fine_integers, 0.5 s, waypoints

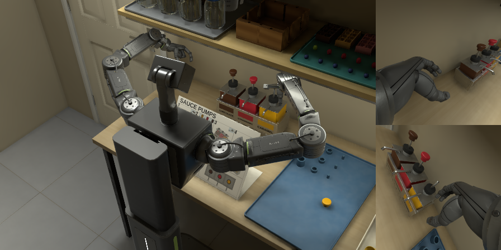R 550 -181 260, 0 0 -100, 88 48 1, 50, tips 13 8 105, 20 71 106, 5 71 106, -8 34 55, -18 33 50. L 580 358 243, -16 -62 -76, -97 26 0, 49, tips 13 -8 104, 20 -70 106, 5 -70 106, -8 -34 55, -18 -33 50. Base. Camera -767 -805 1391, 56 50 -66, 62 -78 -6
54952,-18146,26047,15989,27012,74,5021,1261,793,10466,2019,7078,10565,540,7071,10555,-835,3377,5536,-1803,3312,4990,58001,35833,24338,15427,-20062,5678,4896,1265,-840,10449,2030,-6970,10569,526,-7023,10554,-824,-3391,5547,-1781,-3256,4993,0,0,0

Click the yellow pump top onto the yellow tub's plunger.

47057,-35196,17055,18565,25458,-42,5003,1274,753,10468,2016,7095,10565,537,7078,10553,-843,3404,5462,-1749,3316,4944,58002,35782,24344,15439,-20068,5667,4879,1291,-768,10450,2032,-6952,10569,523,-7028,10550,-825,-3395,5548,-1751,-3247,4978,-7,2,0
